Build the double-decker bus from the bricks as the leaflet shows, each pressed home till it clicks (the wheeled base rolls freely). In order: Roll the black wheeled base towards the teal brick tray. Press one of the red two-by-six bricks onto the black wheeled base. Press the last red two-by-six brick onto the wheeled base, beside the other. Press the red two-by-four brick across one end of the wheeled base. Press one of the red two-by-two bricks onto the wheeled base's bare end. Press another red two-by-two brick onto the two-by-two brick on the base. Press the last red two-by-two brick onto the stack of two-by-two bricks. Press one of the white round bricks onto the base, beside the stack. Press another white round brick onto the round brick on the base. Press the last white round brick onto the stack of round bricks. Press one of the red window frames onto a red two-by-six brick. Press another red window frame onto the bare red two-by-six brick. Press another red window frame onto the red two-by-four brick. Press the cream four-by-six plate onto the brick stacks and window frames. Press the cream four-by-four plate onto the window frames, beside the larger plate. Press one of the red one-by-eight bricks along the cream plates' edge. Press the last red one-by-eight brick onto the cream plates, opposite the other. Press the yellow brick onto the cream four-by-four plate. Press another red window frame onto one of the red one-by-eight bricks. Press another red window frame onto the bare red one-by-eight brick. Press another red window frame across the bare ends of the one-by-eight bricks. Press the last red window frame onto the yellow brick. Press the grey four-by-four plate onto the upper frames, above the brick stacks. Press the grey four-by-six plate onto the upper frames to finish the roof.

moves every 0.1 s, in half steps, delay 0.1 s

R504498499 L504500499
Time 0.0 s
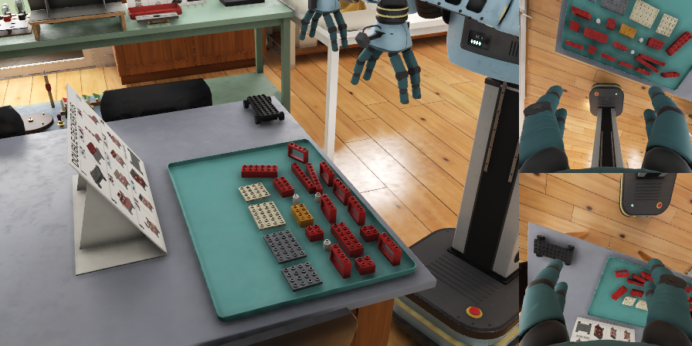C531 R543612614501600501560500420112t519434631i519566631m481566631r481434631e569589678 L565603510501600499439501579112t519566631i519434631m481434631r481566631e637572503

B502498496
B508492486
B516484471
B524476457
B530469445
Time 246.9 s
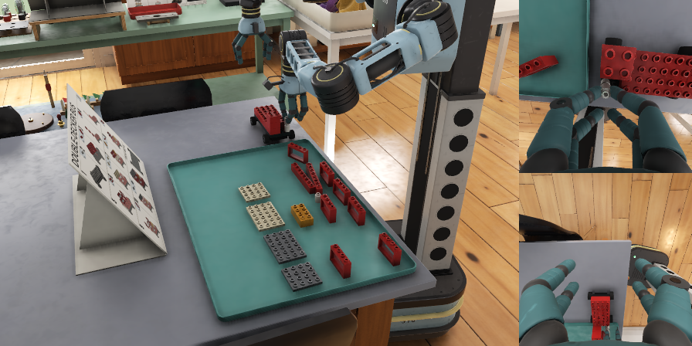C531 R493645679500600501596500530080t519452631i519548631m481548631r481452631e548603730 L522666607500600498461502592005t519510631i519489631m481489631r481511631e543615534

L503504499
L503504497
L503498499
L501498498t499496499i500507498
hold
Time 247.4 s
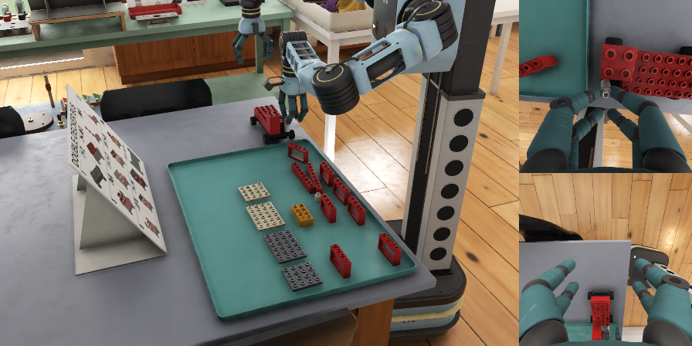C531 R493645679500600501596500530080t519452631i519548631m481548631r481452631e548603730 L522667607500600498461502592005t519511631i519490631m481489631r481511631e543615534

hold
hold
Lt500495498
Li500507497
L503500497
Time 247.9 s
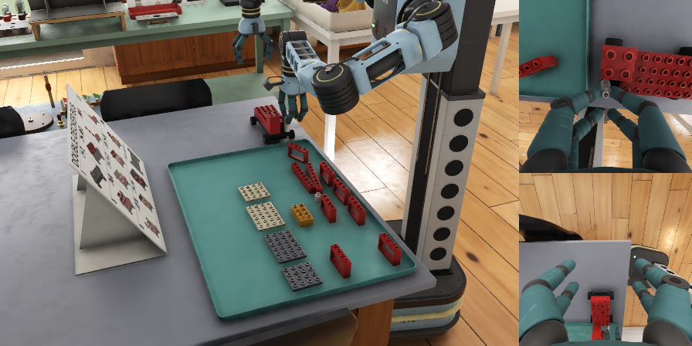C531 R493645679500600501596500530080t519452631i519548631m481548631r481452631e548603730 L522667607500600498461502592005t518511632i519490631m481489631r481511631e543615534

L503502497t501495498
hold
L503502499
hold
L503502499
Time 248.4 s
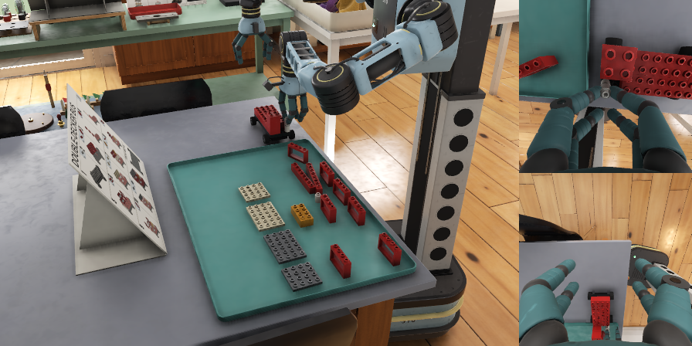C531 R493645679500600501596500530080t519452631i519548631m481548631r481452631e548603730 L522667607500600498461502592004t519510631i519489631m481489631r481511631e543615534

L503504499t500496498
hold
L503504499i500508497
L503504499
L503506499
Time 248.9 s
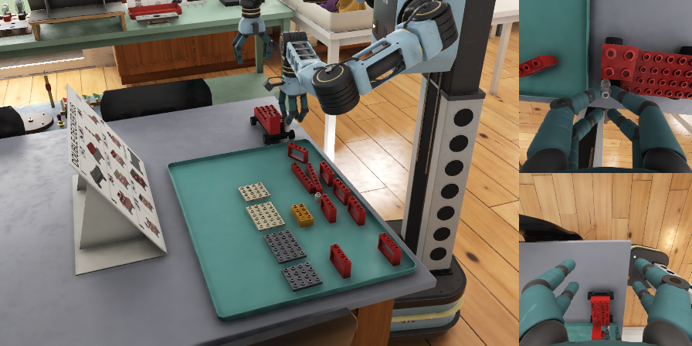C531 R493645679500600501596500530080t519452631i519548631m481548631r481452631e548603730 L523667607500600498461502592004t519510631i519490631m481489631r481511631e543615534

hold
hold
hold
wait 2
L503504499
hold
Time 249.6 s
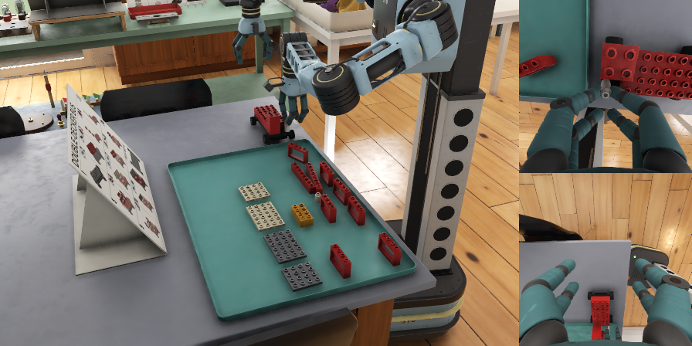C531 R493645679500600501596500530080t519452631i519548631m481548631r481452631e548603730 L523668607500600498461502592004t519510631i519490631m481489631r481511631e543615534

L501504498
L501504498t499495499
hold
hold
hold
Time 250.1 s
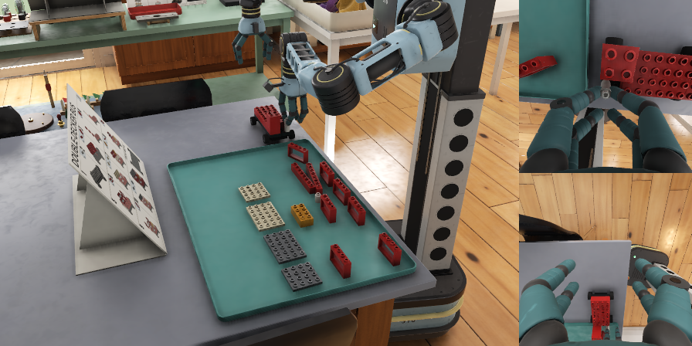C531 R493645679500600501596500530080t519452631i519548631m481548631r481452631e548603730 L522668607500600498461502592004t518510631i519490631m481489631r481511631e543615534

hold
L503500499t500502499i500501498m500494500r500506500
Lt500506499i500497498m500491500r500509500
Lt500507499i500495498m500492500r500508500
L501500498t500507499i500494499
Lt500504500i500494501
Lt500502501i500495502
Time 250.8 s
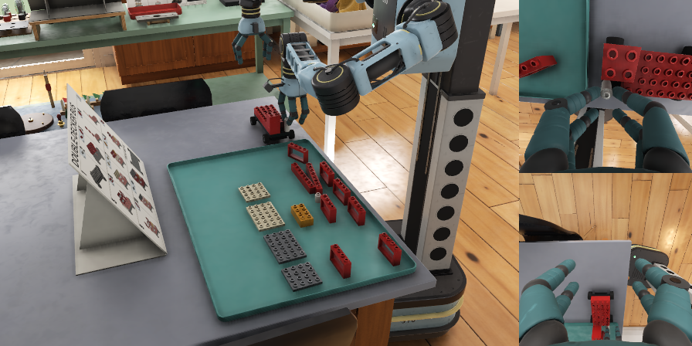C531 R493645679500600501596500530080t519452631i519548631m481548631r481452631e548603730 L523668607500600498461502592015t518517630i519486629m481482631r481518631e543615534

hold
hold
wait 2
L503490499
L503478499
L503462499
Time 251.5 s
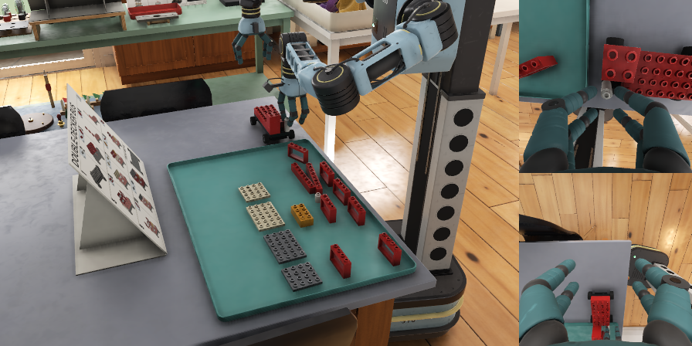C531 R493645679500600501596500530080t519452631i519548631m481548631r481452631e548603730 L522667607500600498461502592022t518519631i519481631m481481631r481519631e543615534

L503452499
L503444499
L503440499
L503444488500496500500
L504450477500490500500e497470481
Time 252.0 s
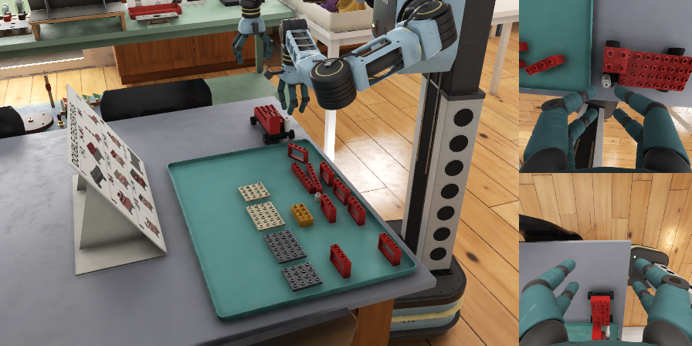C531 R493645679500600501596500530080t519452631i519548631m481548631r481452631e548603730 L522657607500600498461502592022t518519631i519481631m481481631r481519631e542612534

L504464462500478500500e504464467
L504476451501466498500
L505488445501456498500
L505496441501452498500
L506502439498452499500
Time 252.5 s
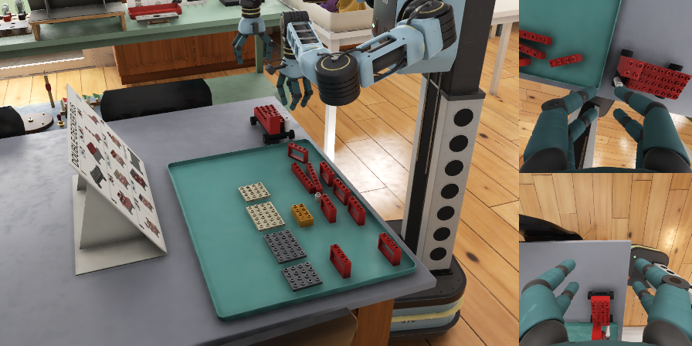C531 R493645679500600501596500530080t519452631i519548631m481548631r481452631e548603730 L523651599500600499443501582022t518519631i519481631m481481631r481519631e543606527

L506504439498452499500t500495500i500505500m500505500r500495500
L508506438498452499500
L510506439500450500500t500495500i500505500m500505500r500495500
L508504438500450500500t500495500i500505500m500505500r500495500
L507504440500450500500t500499500i500501500m500502500r500498500
